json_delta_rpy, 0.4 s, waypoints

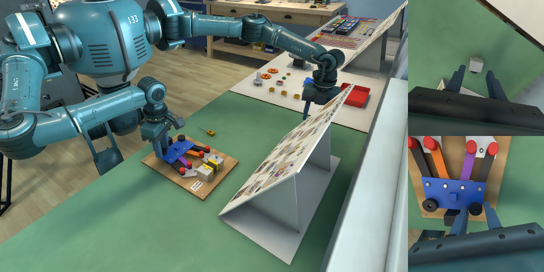R 343 -15 870, 0 0 -100, 53 -85 0, 33. L 553 494 883, 0 0 -100, 85 52 0, 44. Base. Camera 873 -245 1352, -63 48 -61, 62 79 -2

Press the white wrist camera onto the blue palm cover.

{"right": {"position": {"x": -0.7, "y": -3.7, "z": 18.2}}, "left": {"position": {"x": -1.7, "y": 1.7, "z": -11.3}, "rotation": {"roll": 0.0, "pitch": 0.0, "yaw": -0.5}}, "base": {"forward": -0.1, "left": -0.1, "turn_left": 0.0}}
